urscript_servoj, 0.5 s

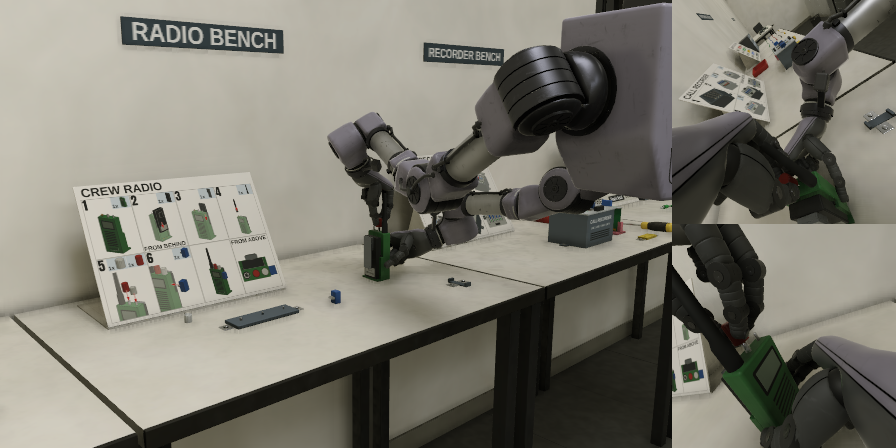R joints 49 -15 34 54 -47 -7, 678 105 843, -14 85 -50, 99 17 1, 54, tips 15 13 124, 24 82 125, 5 82 125, -12 43 55, -28 40 51. L joints 55 -7 59 30 -94 -56, 676 106 949, 2 -2 -100, -36 93 -3, 7, tips 15 -33 124, 21 -56 126, 5 -56 125, -12 -43 56, -28 -40 51. Torso joints 421. Base. Camera -640 875 1229, 88 -43 -19, -44 -90 -1
servoj([0.8513, -0.2684, 0.5852, 0.9454, -0.8189, -0.1149]) # right
rq_move(112) # right
set_thumb([0.015, 0.013, 0.124]) # right
set_index([0.024, 0.082, 0.125]) # right
set_middle([0.005, 0.082, 0.125]) # right
set_ring([-0.012, 0.043, 0.055]) # right
set_little([-0.028, 0.040, 0.051]) # right
servoj([0.9586, -0.1169, 1.0378, 0.5228, -1.6484, -0.9813]) # left
rq_move(235) # left
set_thumb([0.015, -0.033, 0.124]) # left
set_index([0.021, -0.056, 0.126]) # left
set_middle([0.005, -0.056, 0.125]) # left
set_ring([-0.012, -0.043, 0.056]) # left
set_little([-0.028, -0.040, 0.051]) # left
set_torso([0.421])
set_base([0.000, 0.000, 0.0000])

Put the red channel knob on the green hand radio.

servoj([0.8495, -0.2689, 0.5863, 0.9440, -0.8185, -0.1140]) # right
rq_move(152) # right
set_thumb([0.018, 0.047, 0.116]) # right
set_index([0.026, 0.067, 0.124]) # right
set_middle([0.003, 0.063, 0.121]) # right
servoj([0.9428, -0.1155, 1.0276, 0.5249, -1.6192, -1.0006]) # left
rq_move(255) # left
set_thumb([0.016, -0.045, 0.121]) # left
set_index([0.021, -0.049, 0.123]) # left
set_middle([0.005, -0.051, 0.122]) # left
set_base([0.000, 0.000, -0.0001])
